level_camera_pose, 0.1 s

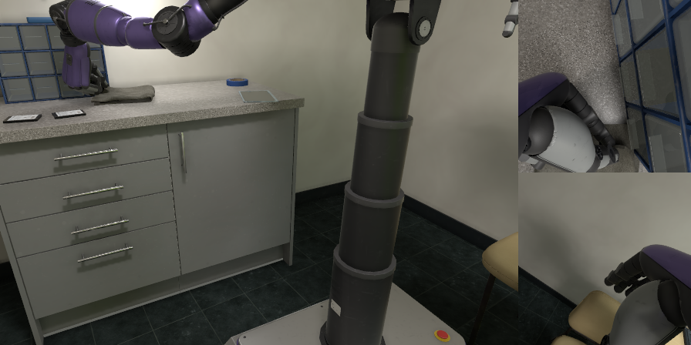R 846 33 1242, 0 100 0, 89 0 46, 168, tips 26 -19 216, 37 182 218, 7 183 219, -22 184 213, -49 181 180. L -668 270 1576, 32 57 76, 49 -78 38, 0, tips 26 -69 218, 28 -96 221, 12 -78 112, -17 -74 100, -38 -72 91. Camera 1231, 0 39 92, 100 0 0
R712508560500600500589500546168t500500500i500500500m500500500r500500500l500500500 L333568644532557576549422538000t500500500i500500500m500500500r500500500l500500500

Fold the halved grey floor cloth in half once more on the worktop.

R712508561500600500589500546168 L333567644532557576549422538000t501507499i499491499m499501512r500504513l501504511
